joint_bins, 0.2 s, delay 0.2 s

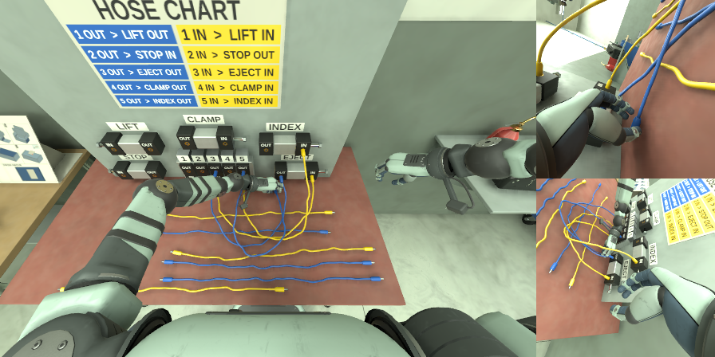R joints 135 86 67 121 66 -15 -111, 422 -320 1127, 23 -14 -96, 51 86 0, 22, tips 12 22 104, 20 56 105, 5 57 106, -8 34 55. L joints 74 13 48 56 -19 -22 -108, 564 -27 843, 29 -34 -89, -5 93 -37, 22, tips 12 -22 104, 20 -56 106, 5 -58 106, -8 -34 55. Torso joints 823. Base. Head 0 54. Camera 121 2 1547, 59 0 -81, 0 -100 0

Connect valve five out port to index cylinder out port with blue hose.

128 128 128 128 128 128 128 69 128 128 128 128 128 128 128 128 128 128 128 128 128 128 128 128 128 128 128 61 128 128 128 128 128 128 128 128 128 128 128 128 128 128 128 128 128 128
